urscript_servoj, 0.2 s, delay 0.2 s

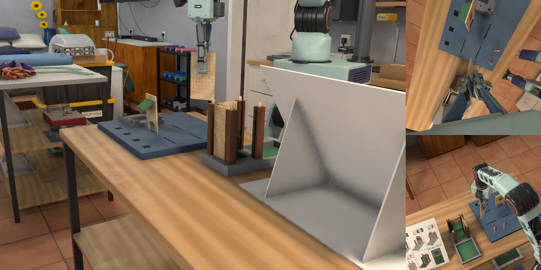R joints -12 26 -25 99 12 58 50, 518 -64 1052, 0 0 -100, -93 -38 0, 3. Torso joints 405. Base. Camera 1335 655 1183, -72 -63 -29, -66 75 1
servoj([-0.2029, 0.4572, -0.4293, 1.7202, 0.2149, 1.0093, 0.8798])
rq_move(250)
set_torso([0.405])
set_base([0.000, 0.000, 0.0000])

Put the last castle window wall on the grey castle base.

servoj([-0.2647, 0.4534, -0.3436, 1.5922, 0.1639, 1.1282, 0.7547])
rq_move(255)
set_base([0.000, 0.000, -0.0001])
